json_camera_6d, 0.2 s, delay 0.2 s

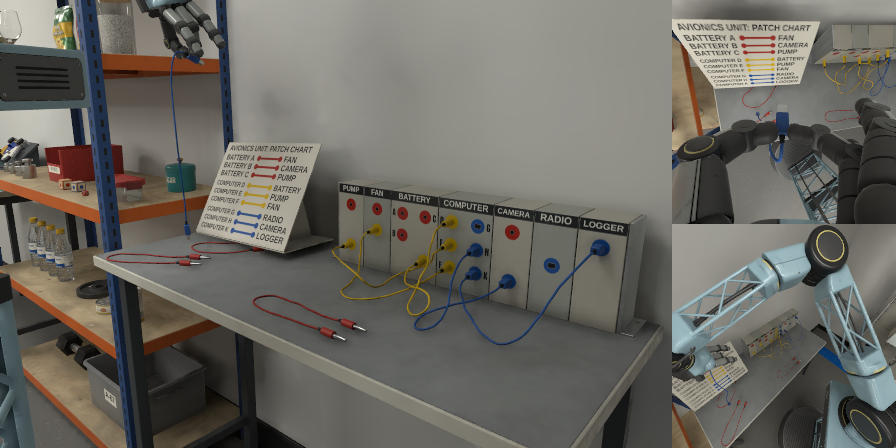R -348 -407 1273, 38 87 30, 61 1 -79, 9, tips 0 -19 157, 30 95 177, 0 14 159, -30 95 176. Base. Camera 412, -1 -97 -24
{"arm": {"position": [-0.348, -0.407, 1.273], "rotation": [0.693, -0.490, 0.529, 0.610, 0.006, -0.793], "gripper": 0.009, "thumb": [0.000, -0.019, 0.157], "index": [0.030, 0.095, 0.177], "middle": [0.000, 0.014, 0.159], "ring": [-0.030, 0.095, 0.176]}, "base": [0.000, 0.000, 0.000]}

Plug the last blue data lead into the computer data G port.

{"arm": {"position": [-0.337, -0.404, 1.262], "rotation": [0.685, -0.487, 0.542, 0.625, 0.009, -0.781], "gripper": 0.000, "thumb": [0.000, 0.001, 0.145], "index": [0.030, 0.095, 0.177], "middle": [0.000, -0.017, 0.137], "ring": [-0.030, 0.095, 0.176]}, "base": [0.000, 0.000, 0.000]}
